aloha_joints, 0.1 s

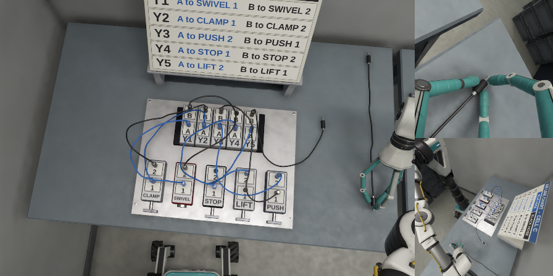R joints 66 44 -96 20 -87 106 42, 398 -543 15, -68 8 -73, -26 91 34, 17, tips 0 -15 199, 13 7 199, -13 7 199. Torso joints 445. Base. Camera 310 -67 1083, 24 1 -97, 2 -100 -1
[1.146, 0.775, -1.682, 0.357, -1.521, 1.849, 0.729, 0.10, 0.000, -0.015, 0.199, 0.013, 0.007, 0.199, -0.013, 0.007, 0.199, 0.445, 0.000, 0.000, 0.000]

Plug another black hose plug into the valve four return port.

[1.140, 0.753, -1.685, 0.317, -1.522, 1.849, 0.707, 0.04, 0.000, -0.011, 0.198, 0.007, 0.004, 0.197, -0.007, 0.004, 0.197, 0.445, 0.000, 0.000, 0.000]
